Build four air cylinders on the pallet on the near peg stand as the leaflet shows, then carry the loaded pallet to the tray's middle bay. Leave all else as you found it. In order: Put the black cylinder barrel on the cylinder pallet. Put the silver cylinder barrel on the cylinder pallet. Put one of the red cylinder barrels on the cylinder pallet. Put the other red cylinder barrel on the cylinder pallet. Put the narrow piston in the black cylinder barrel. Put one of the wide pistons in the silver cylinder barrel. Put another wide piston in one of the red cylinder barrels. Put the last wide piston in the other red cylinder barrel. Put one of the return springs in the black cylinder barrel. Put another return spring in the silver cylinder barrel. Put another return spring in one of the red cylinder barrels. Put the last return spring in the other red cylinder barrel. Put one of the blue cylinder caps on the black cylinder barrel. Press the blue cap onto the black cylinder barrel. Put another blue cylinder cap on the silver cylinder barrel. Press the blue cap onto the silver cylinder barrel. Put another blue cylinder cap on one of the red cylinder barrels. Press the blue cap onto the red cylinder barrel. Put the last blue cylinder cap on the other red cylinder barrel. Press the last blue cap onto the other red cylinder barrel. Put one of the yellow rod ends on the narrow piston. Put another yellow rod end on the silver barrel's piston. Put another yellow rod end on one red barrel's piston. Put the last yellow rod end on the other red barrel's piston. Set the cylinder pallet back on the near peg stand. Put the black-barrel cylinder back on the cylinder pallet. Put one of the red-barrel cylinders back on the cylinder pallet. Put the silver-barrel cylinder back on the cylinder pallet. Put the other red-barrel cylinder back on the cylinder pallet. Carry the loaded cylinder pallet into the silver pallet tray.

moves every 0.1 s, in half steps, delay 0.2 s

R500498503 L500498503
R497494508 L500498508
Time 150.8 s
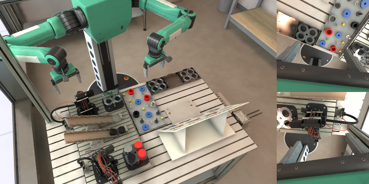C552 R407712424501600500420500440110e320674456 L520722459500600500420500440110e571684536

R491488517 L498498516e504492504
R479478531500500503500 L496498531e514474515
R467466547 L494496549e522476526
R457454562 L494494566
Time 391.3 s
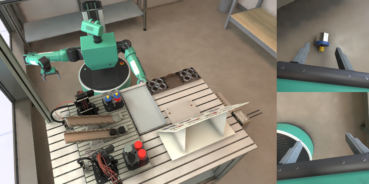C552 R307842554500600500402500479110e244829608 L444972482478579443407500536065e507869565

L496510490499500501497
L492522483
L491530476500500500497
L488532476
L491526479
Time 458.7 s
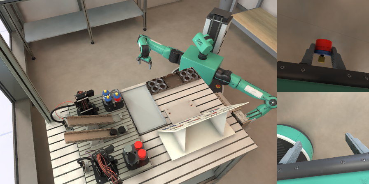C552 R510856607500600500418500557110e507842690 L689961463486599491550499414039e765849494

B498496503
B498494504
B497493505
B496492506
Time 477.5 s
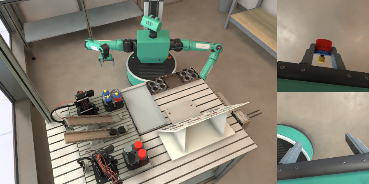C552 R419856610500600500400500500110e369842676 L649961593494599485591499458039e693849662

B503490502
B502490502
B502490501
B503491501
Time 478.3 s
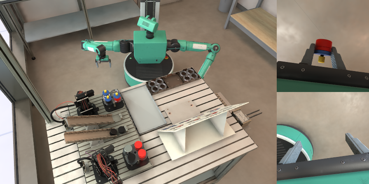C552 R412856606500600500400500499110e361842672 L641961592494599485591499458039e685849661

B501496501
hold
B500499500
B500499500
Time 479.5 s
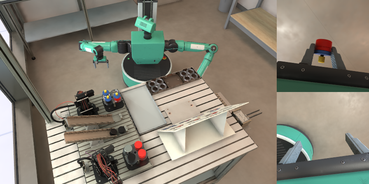C552 R407856604500600500400500499110e355842669 L636961591494599485591499459039e679849661

B503490502
B503490502
B502490501
B502491501
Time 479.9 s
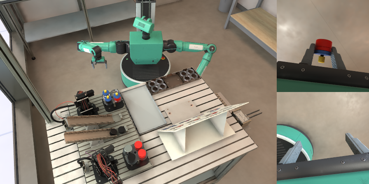C552 R403856602500600500400500498110e351842667 L632961590494599485591499459039e675849660

B502492501
B502493501
B502494501
B502495501
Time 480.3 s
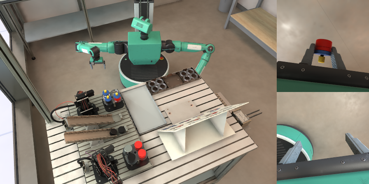C552 R399856601500600500400500498110e347842666 L629961590494599484591499460039e672849660

B501496500
hold
hold
B501499501
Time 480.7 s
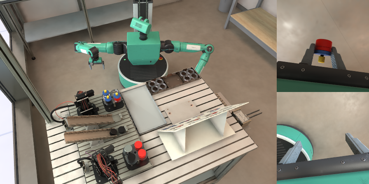C552 R397856600500600500400500498110e346842665 L627961589494599484592499460039e670849659

B501497501
B501495501
B501494501
B502493501
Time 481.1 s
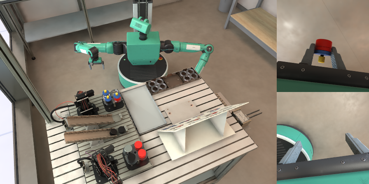C552 R397856600500600500400500497110e344842664 L626961589494599484592499460039e669849659

B503492501
B503491501
B502491501
B502490501
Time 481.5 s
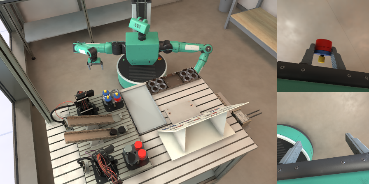C552 R394856598500600500400500497110e341842663 L623961589494599484592499460039e666849659

B503490502
B503490502
B503491501
B502492501
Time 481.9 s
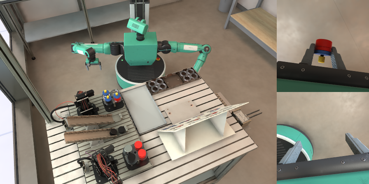C552 R390856597500600500400500497110e337842661 L620961588494599484592499461039e662849658

B502492501
L500498500499500501500 B502493501
B502494501
B501496501
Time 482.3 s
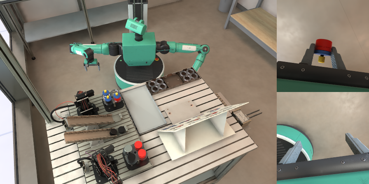C552 R387856595500600500400500496110e334842659 L616961587494599484592499461039e658849658

hold
B500499500
hold
B501498500
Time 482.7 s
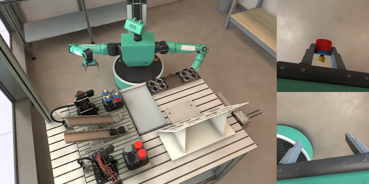C552 R385856595500600500400500496110e333842659 L615961587494598484592500461039e657849658

B501496500
B502494501
B502493501
B502493501
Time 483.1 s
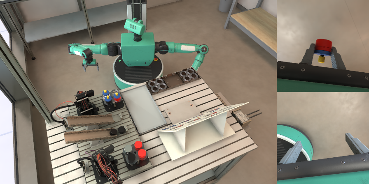C552 R384856594500600500400500496110e331842658 L614961587494598484592500461039e656849657

B502492501
B502491502
B503490502
B503490501
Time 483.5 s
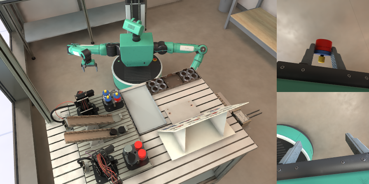C552 R381856593500600500400500496110e328842656 L611961586494598484592500461039e652849657

B503490501
B502490501
B502491501
B502492501
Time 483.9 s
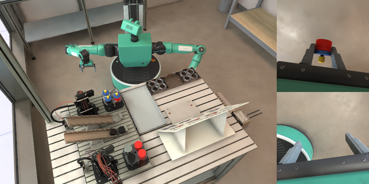C552 R377856591500600500400500495110e323842654 L607961585494598484592500462039e648849656

B502493502
B502494501
B502495501
B501497500
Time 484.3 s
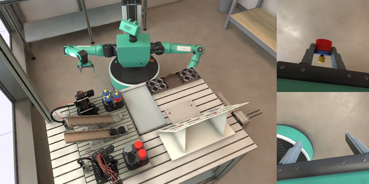C552 R374856589500600500400500495110e320842653 L604961585494598484593500462039e645849656

B500498500
hold
B501498501
B501497501
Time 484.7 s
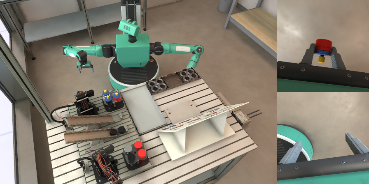C552 R373856589500600500400500495110e319842652 L603961584494598484593500462039e644849655

B501496501
B502494500
B502493501
B502492501
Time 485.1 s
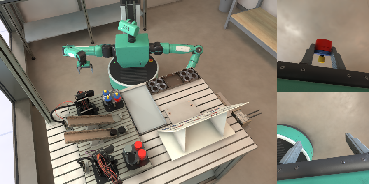C552 R372856588500600500400500495110e318842651 L602961584494598484593500463039e642849655

B502491501
B503490501
B503490502
B503490502
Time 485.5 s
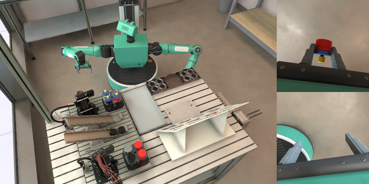C552 R368856587500600500400500494110e314842649 L598961583494598484593500463039e639849654

B503490501
B503491501
B502492501
B502492501
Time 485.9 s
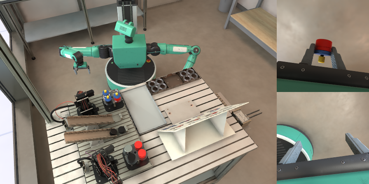C552 R365856585500600500400500494110e311842648 L595961582494598484593500463039e636849654

B502493501
B501495501
B501496501
hold
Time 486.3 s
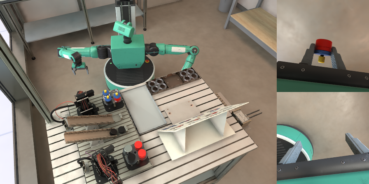C552 R362856583500600500400500494110e307842646 L592961581494599484593500463039e632849653

hold
B500499500
B501497500
B501496500
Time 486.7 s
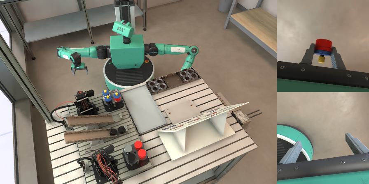C552 R361856583500600500400500494110e307842645 L591961581494598484593500464039e631849653

B501495501
B502494501
B502492501
B502491501
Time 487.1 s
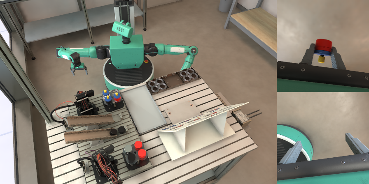C552 R359856582500600500400500493110e304842644 L589961581494598484593500464039e629849653

B502491502
B503490502
B503490501
B503490501
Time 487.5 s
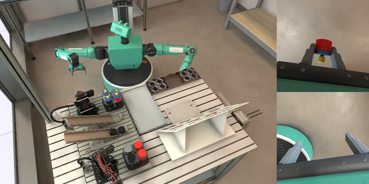C552 R356856580500600500400500493110e301842642 L586961580494598484593500464039e625849652

B503491501
B503491502
B502492501
B502493501
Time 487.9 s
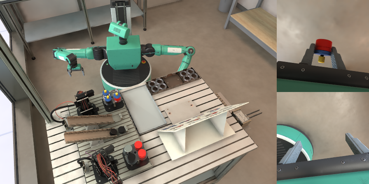C552 R352856578500600500400500493110e297842640 L582961579494598484593500464039e621849651

B502494501
B501495501
B500497500
B500498500
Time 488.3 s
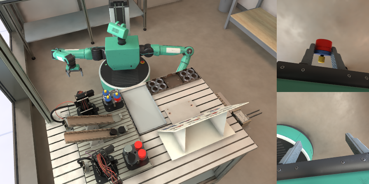C552 R350856577500600500400500492110e294842639 L579961578494598484594500465039e619849651

hold
B501498500
B501497501
B501496501
